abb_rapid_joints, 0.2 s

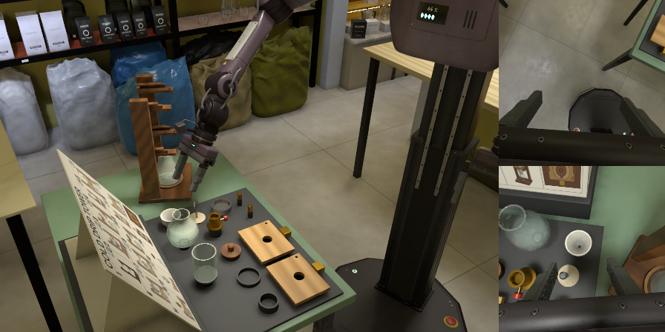R joints -5 65 -30 78 -17 -13 76, 457 -510 119, 54 -8 -84, -13 -99 0, 69. L joints -55 23 -14 144 18 -67 9, 255 198 255, 34 -1 -94, 0 -100 1, 110. Torso joints 898. Base. Camera 1144 289 866, -64 -53 -56, -63 77 0
T_ROB_R: MoveAbsJ [-4.7,64.8,-30.4,78.2,-16.8,-12.7,76.1], vmax, fine, tool0;
T_ROB_R: g_MoveTo 69.1;
T_ROB_L: MoveAbsJ [-54.7,23.0,-13.8,144.1,18.3,-67.0,8.7], vmax, fine, tool0;
T_ROB_L: g_MoveTo 110.0;
Set_torso [898.0];
Set_base [0.0,0.0,0.0];

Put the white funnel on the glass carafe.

T_ROB_R: MoveAbsJ [3.7,59.9,-32.5,70.6,-22.9,-11.2,70.8], vmax, fine, tool0;
Set_base [0.2,-0.1,0.0];
